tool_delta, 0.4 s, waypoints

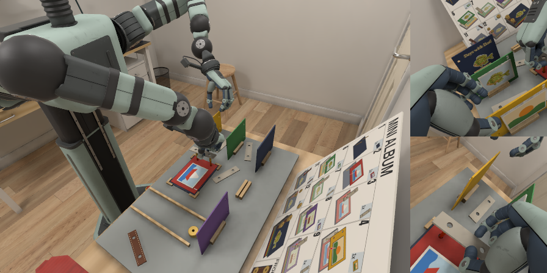R -35 475 500, -23 97 4, 56 10 82, 8, tips 14 24 91, 15 52 92, 5 38 54, -8 36 48. L 5 410 654, -21 91 -37, -83 3 56, 30, tips 12 -18 104, 18 -61 106, 4 -61 106, -11 -61 102. Base. Camera 534, -5 63 77, 100 8 0

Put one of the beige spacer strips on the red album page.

R497501510499502500492t501503498i501496498m500500501r500500501 L500500500500500500500t500500500i500500500m500501500r500500500 B500500500
